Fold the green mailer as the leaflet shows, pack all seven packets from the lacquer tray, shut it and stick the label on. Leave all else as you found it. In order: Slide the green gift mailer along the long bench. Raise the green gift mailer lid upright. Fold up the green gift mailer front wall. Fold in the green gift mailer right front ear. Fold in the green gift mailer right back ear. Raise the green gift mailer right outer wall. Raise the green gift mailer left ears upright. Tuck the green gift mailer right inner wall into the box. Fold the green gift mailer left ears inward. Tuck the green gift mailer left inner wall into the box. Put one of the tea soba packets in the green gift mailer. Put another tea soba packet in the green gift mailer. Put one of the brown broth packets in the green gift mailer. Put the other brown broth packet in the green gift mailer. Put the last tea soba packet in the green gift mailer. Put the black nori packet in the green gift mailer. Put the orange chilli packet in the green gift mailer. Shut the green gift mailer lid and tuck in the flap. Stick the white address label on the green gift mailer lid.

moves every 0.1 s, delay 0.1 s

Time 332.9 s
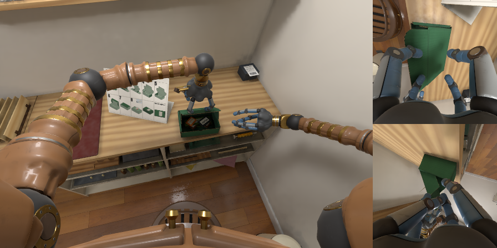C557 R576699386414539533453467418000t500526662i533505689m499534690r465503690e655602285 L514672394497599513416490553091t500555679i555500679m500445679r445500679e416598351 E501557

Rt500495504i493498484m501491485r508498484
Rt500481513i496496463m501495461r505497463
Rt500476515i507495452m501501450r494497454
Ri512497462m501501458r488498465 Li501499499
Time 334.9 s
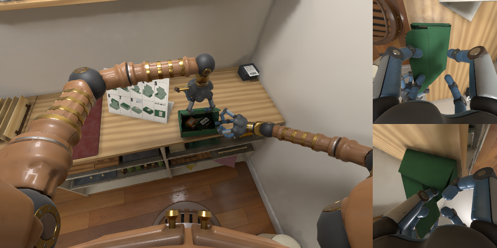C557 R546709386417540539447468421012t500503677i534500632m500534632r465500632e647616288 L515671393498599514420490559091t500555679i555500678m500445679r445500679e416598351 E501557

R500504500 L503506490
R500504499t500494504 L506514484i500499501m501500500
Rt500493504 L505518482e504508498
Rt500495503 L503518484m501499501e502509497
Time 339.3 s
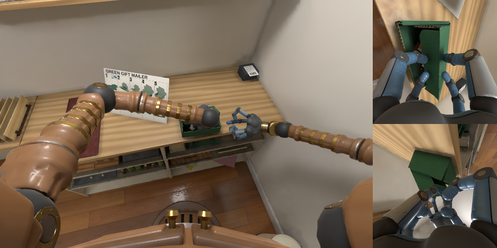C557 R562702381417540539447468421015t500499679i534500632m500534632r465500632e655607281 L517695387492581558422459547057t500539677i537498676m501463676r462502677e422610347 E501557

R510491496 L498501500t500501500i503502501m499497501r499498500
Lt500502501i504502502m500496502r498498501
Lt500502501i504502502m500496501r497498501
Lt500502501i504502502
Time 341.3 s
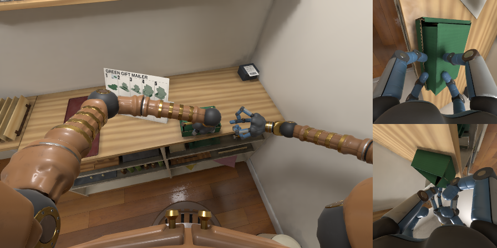C557 R566699380418540540446468422015t500499679i534500632m500534632r465500632e657604278 L520703380492589545420468550063t500541678i540500678m500459678r459502678e424616345 E501557

Lr496498501
hold
Lr501500500
Lr502501499
hold
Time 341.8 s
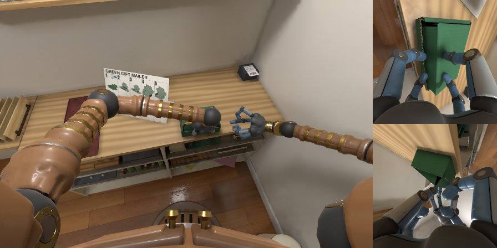C557 R566699380418540540446468422015t500499679i534500632m500534632r465500632e657604278 L519703380492589545420468550069t500544679i544500679m500456678r455500679e423616345 E501557

R498499499 L498498499
L498498499500500499500
hold
hold
hold
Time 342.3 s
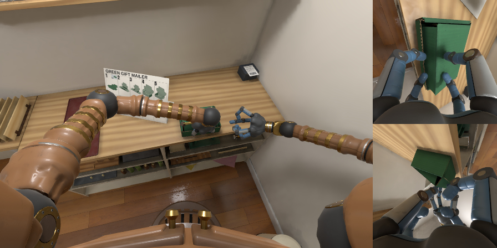C557 R566699380418540540446468422015t500499679i534500632m500534632r465500632e657604279 L519702380493589545420468550069t500544679i544500679m500456678r456500679e422616345 E501557

R499499498
hold
hold
R507496503494507505500 L497501500486501498500
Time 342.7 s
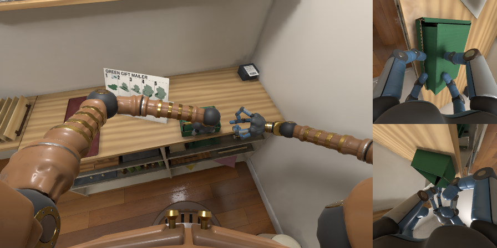C557 R566699380418540540446468422015t500499679i534500632m500534632r465500632e657604278 L519702380493589545420468550069t500544679i544500679m500456678r456500679e422616345 E501557

R515494507488515511500 L497503500472502496500
R521493510484522515500 L498505500471501495500
R524491512481527518500 L499509499477500496500r502499500
R527489513478530521500 L499512498487500497500r502498500
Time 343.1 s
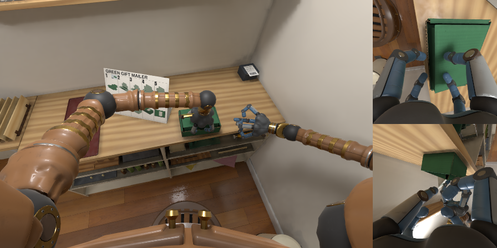C557 R573697384423535553437444446015t500499679i534500632m500534632r465500632e658606273 L519705379498599513419491559069t500544679i544500679m500456678r455501679e421615344 E501557

R528488514477532522500 L499513496r502498500
R527488515477532521500 L499512497
R525489515479530519500 L499509499t500499499
R520491514483524516500 L499509499r500501500
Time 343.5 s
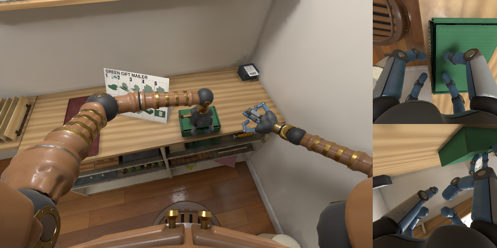C557 R588692393445536575451413506015t500499679i534500632m500534632r465500632e660610259 L519709379499600506419496559068t500544678i544500679m500456678r456499678e422618344 E501557

R516493512487518512500 L499508499r500501501
R509496507493511506500 Lt500500501
R502498502498504502500 Lr500502501
Lr499502502
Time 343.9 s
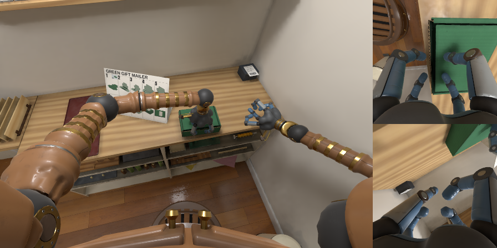C557 R593690397454540579464410524015t500499679i534500632m500534632r465500632e660611256 L519709379499600507419495559068t500543678i544500679m500456678r457498678e422618344 E501557

Lr499503502
hold
Lt500500502
R499499500 Lr498503502
R499499501
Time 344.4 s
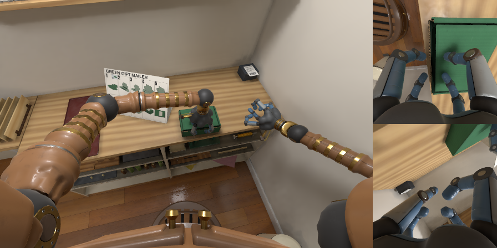C557 R593690397454539579464410524015t500499679i534500632m500534632r465500632e660611257 L519709380499600507419495559068t500544679i544500679m500456678r457499679e422618344 E501557

hold
Lr497504501
hold
hold
L498499499t500501500e500497502
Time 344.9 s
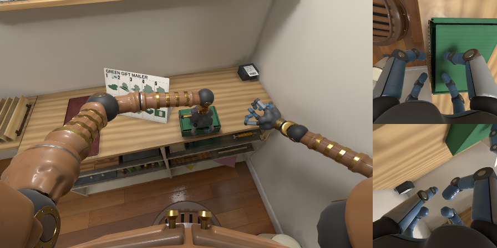C557 R593690397454539579464410524015t500499679i534500632m500534632r465500632e660611257 L519709380499600507419495559068t500543679i544500679m500456678r457499679e422618344 E501557

L498488500498499499500
L496477506499490498500r498503501
L495470509499480498500r501498499
L493471512499473499500
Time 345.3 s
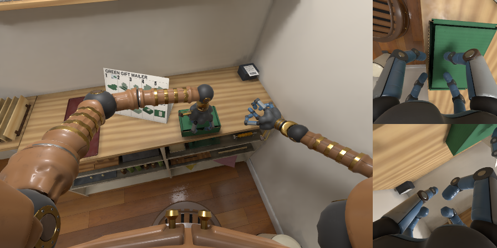C557 R593690396454540579464410524015t500499679i534500632m500534632r465500632e659611255 L518702380500600506414497550069t500544679i544500679m500456678r454503680e420616344 E501557

L493476515499469499500
L494484517499468499500e505499501
L494490517499468499500r500499500e507500501
L494491519499466499500e508502500
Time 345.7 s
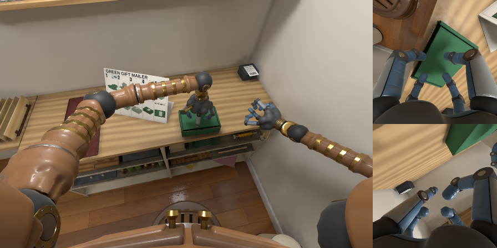C557 R593690396454539579464410524015t500499679i534500632m500534632r465500632e660611256 L516694388499600504400499506069t500544679i544500679m500456678r456501679e420616345 E501557

L494492519499465499500e508504499
L494492518500465499500e508503500
L495493516500466499500e508503500
L495494514500469499500e508503499
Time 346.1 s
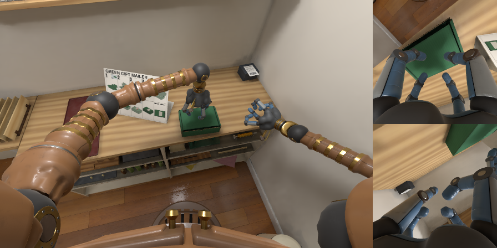C557 R593690396454539579464410524015t500499679i534500632m500534632r465500632e660611255 L513690397499600501414500448069t500544679i544500679m500456678r456500679e423617344 E501557

L494495513500472499500e507503499
L494496512500476499500e506501500
L495496510500482499500
L497497505500490500500
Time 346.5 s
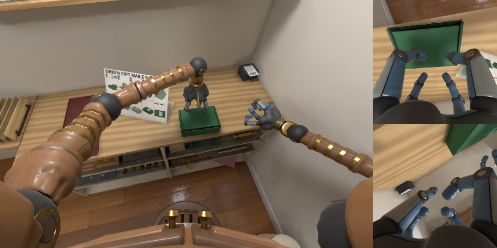C557 R593690396454539579464410524015t500499679i534500632m500534632r465500632e659611255 L511688403500600500439500421069t500544679i544500679m500456678r456500679e424618343 E501557

hold
L499499498501500500500
hold
L499499499
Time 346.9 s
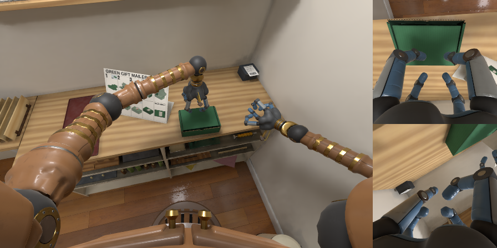C557 R593690396454539579464410524015t500499679i534500632m500534632r465500632e659611255 L511688403500600501441501419069t500544679i544500679m500456678r456500679e424618343 E501557

Ri500500501m500500501r500500501
Rt500484506i504500513m500504513r496500513
Rt500449512i524500537m500524537r476500537
Rt500421508i555500545m500555545r445500545
Rt500415494i568500530m500568530r432500530
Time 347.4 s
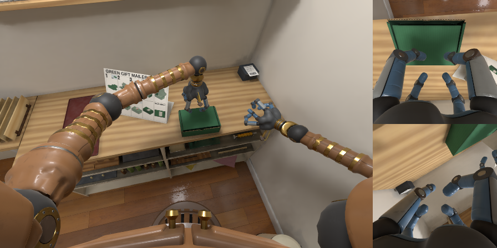C557 R593690396454539579464410524041t500479686i540500649m500540649r459500649e659611255 L511688403500600501441501419069t500544679i544500679m500456678r456500679e425618343 E501557

hold
Rt500470490i524500499m500525499r476500499
hold
Ri503500499
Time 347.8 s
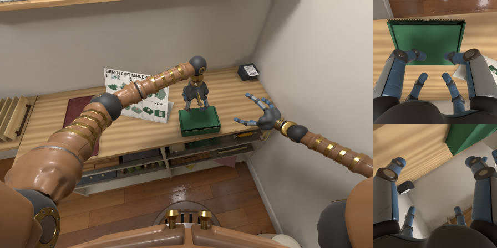C557 R593690396454539579464410524195t500393680i608500679m500609679r392500679e660611255 L511688403500600501441501419069t500544679i544500679m500456678r456500679e424618343 E501557

Rt500497499
Rt500499500
hold
Rt500501500
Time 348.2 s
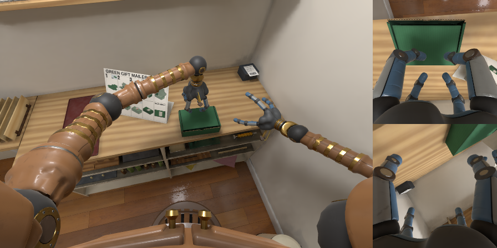C557 R593690396454539579464410524195t500390679i610500679m500610679r390500679e659611255 L511688403500600501441501419069t500544679i544500679m500456678r456500679e425618343 E501557

Re501501504 Le502501502
hold
R499498499e502502503 Le502504502
Re503503503 Le502505503
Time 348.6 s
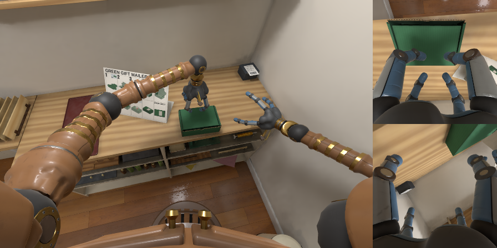C557 R593689396454539579464410524195t500390679i610500679m500610679r390500679e660610255 L511687403500600501441501419069t500544679i544500679m500456678r456500679e424618344 E501557

Re503504503 Le502506503
Re503503503 L499497499e502506503
R499498499e504504503 Le502508504
Re504505503 Le502509504
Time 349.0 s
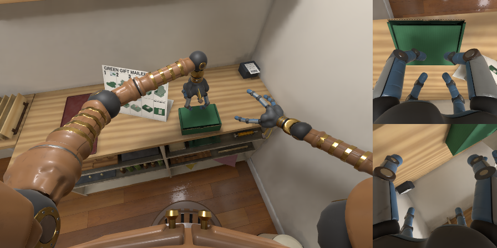C557 R593683396454540579464410524195t500390679i610500679m500610679r390500679e662607255 L511680403500600501441501419069t500544679i544500679m500456678r456500679e424615345 E501557

Re504505503 Le502509504
Re505505503 Le502509505
Re505506503 Le502511505
Re505506503 Le502511505
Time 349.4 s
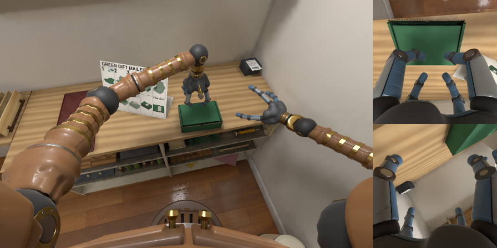C557 R593675396454540579464410524195t500390679i610500679m500610679r390500679e664601254 L511672403500600501441501419069t500544679i544500679m500456678r456500679e423612347 E501557

Re505505503 Le502511505
Re505506503 Le503511505
Re504505503 Le503511505
Re504505503 Le503510505
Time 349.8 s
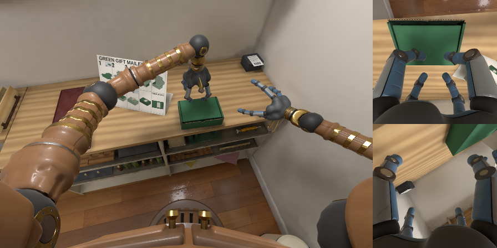C557 R593666396454540579464410524195t500390679i610500679m500610679r390500679e665595254 L511664403500600501441501419069t500544679i544500679m500456678r456500679e423608348 E501557

Re504505504 Le503510505
Re504505504 Le503511505
Re504505504 Le504512505
Re503505503 Le504511505
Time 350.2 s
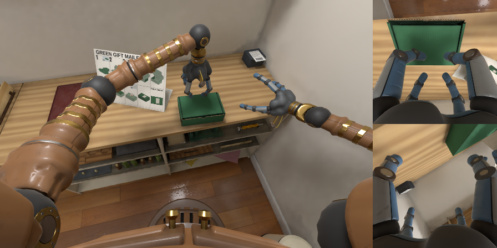C557 R593656396454540579464410524195t500390679i610500679m500610679r390500679e668587254 L511653403500600501441501419069t500544679i544500679m500456678r456500679e423603350 E501557

Re503504504 Le504510505
Re503504504 Le504510504
Re502504504 Le504510504
Re502503504 Le504509504
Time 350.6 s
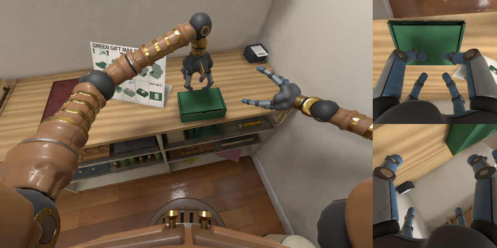C557 R593647396454540579464410524195t500390679i610500679m500610679r390500679e669581253 L511645403500600501441501419069t500544679i544500679m500456678r456500679e423599352 E501557

Re501503504 L499500499e504508503
Re501502504 Le503507503
R499499499e501502504 Le503506503
hold
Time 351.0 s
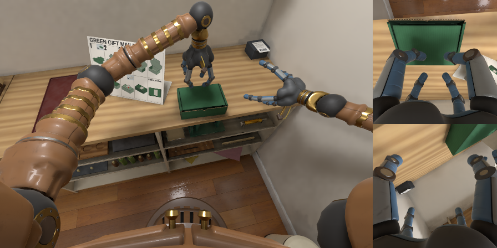C557 R593639396454540579464410524195t500390679i610500679m500610679r390500679e670574253 L511637403500600501441501419069t500544679i544500679m500456678r456500679e424595353 E501557

Re500501504 Le503504501
R499500499e500501504 Le503505501
L499501499
Re500501504 Le502501501
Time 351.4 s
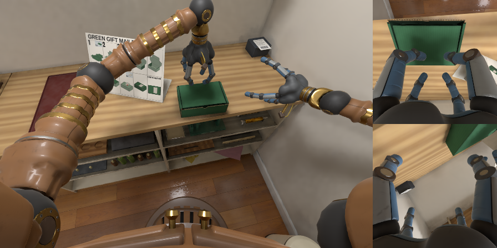C557 R593636397454540579464410524195t500390679i610500679m500610679r390500679e670571253 L511634403500600501441501419069t500544679i544500679m500456678r456500679e424594354 E501557

hold
hold
hold
hold
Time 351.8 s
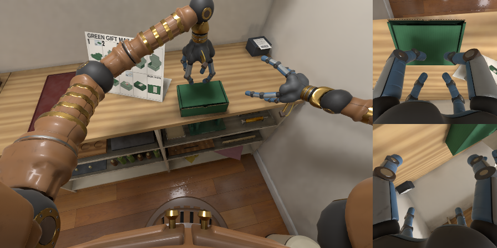C557 R593635397454539579464410524195t500390679i610500679m500610679r390500679e670571253 L511633403500600501441501419069t500544679i544500679m500456678r456500679e424593354 E501557

R500500519499504503500t500502500i498500500m500498500r502500500
R503501541499508507500t500507500i492500500m500492500r507500500
R505502559498511510500t500512500i488500500m500488500r512500500
R508501569498514513500t500511500i488500500m500489500r511500500
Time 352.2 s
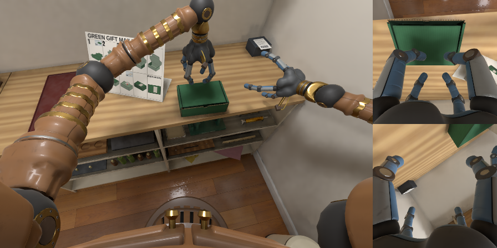C557 R595636413458537583476407529184t500398679i602500679m500602679r398500679e668580264 L511633403500600501441501419069t500544679i544500679m500456678r456500679e424593354 E501557

R508501577498517514500t500508500i488500500m500489500r511500500
R509501580498518515500t500505500i488500500m500489500r511500500e467558554
R510501579497519516500t500505500i488500500m500489500r511500500
R512501575497519515500t500506500i488500500m500489500r511500500
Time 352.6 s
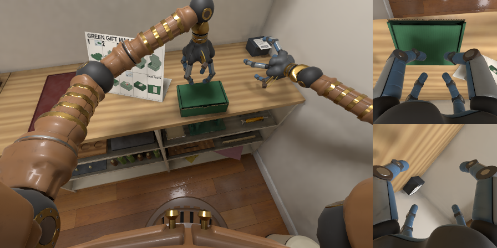C557 R599636443469533589501406535163t500407679i589500679m500590679r410500679e660596280 L511633403500600501441501419069t500544679i544500679m500456678r456500679e424593354 E501557

R514503562497518514500t500507500i488500500m500489500r511500500
R517504547498517513500t500508500i488500500m500489500r511500500
R521505531499516512500t500509500i488500500m500489500r511500500e468530524 L499499498
R523506521499515511500t500509500i488500500m500489500r511500500e473525517
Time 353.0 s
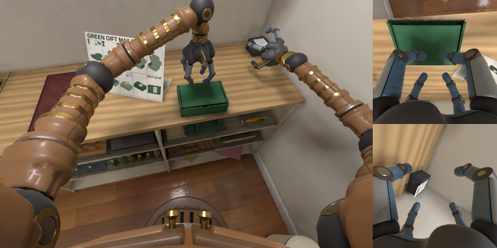C557 R608638469485533593532412536138t500417679i572500679m500575679r425500679e642612301 L512633403500600501441501419069t500544679i544500679m500456678r456500679e424593353 E501557

R524506516498514511500t500509500i488500500m500488500r512500500e474524514
R523508515498514512500t500509500i488500500m500488500r512500500e474521515
R522509514499514511500t500509500i488500500m500488500r512500500e476516515
R521508513499513510500t500511500i488500500m500488500r512500500e478512515
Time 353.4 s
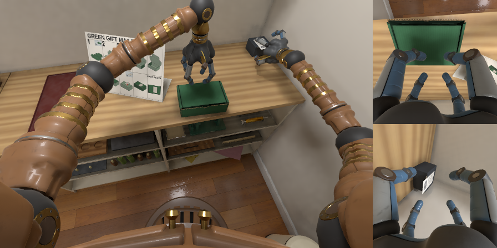C557 R617642476496534594551420531115t500428679i560500679m500562679r438500679e635618305 L512633403500600501441501419069t500544679i544500679m500456678r456500679e424593353 E501557

R518507510499511508500t500512500i488500500m500487500r513500500
R513505507499508506500t500512500i488500500m500487500r513500500
R507503503499505503500t500512500i488500500m500487500r513500500
R502500500t500513500i488500500m500487500r513500500
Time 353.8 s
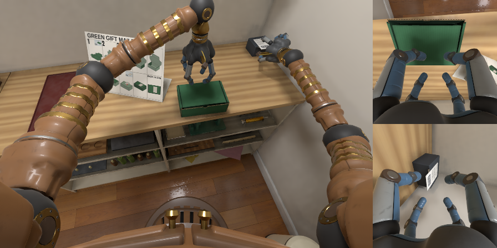C557 R625645481505536593564427525081t500444679i543500679m500545679r455500679e628621310 L512633403500600501441501419069t500544679i544500679m500456678r456500679e424593353 E501557

Rt500513500i488500500m500487500r513500500
Rt500513500i494500500m500494500r506500500
Rt500513499i496500499m500494499r506500499
Rt500503499i497500499
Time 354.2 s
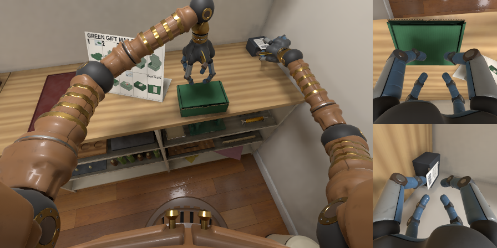C557 R625645481505536593564427525056t500459679i534500679m500535679r465500679e628622310 L512633403500600501441501419069t500544679i544500679m500456678r456500679e424593353 E501557

Rt500505497i488500495m500487495r513500495
R500497498t500502500i499500500m500499500r501500500
hold
Rt500501501
